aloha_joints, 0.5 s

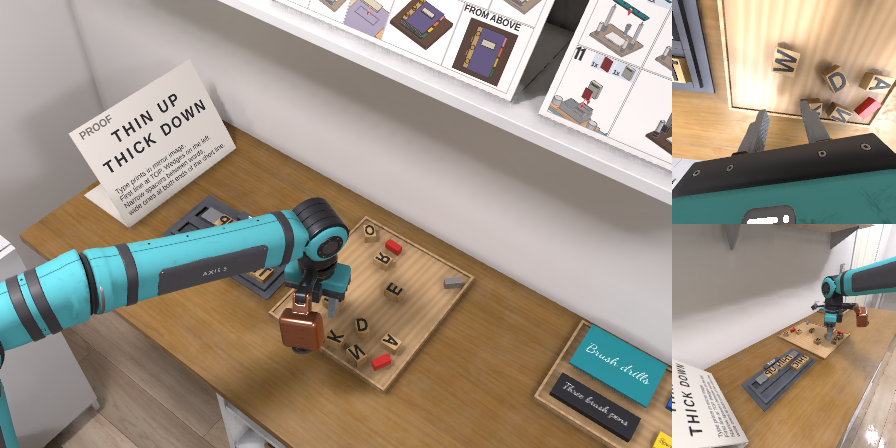R joints 29 5 99 0 76 136, 627 -308 74, 0 1 -100, 26 -96 -1, 44. Base. Camera 13 -717 1137, 57 34 -75, 52 -85 1
[0.500, 0.092, 1.721, 0.005, 1.331, 2.374, 0.40, 0.000, 0.000, 0.000]

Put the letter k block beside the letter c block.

[0.568, 0.122, 1.727, -0.001, 1.292, 2.470, 0.40, 0.000, 0.000, 0.000]
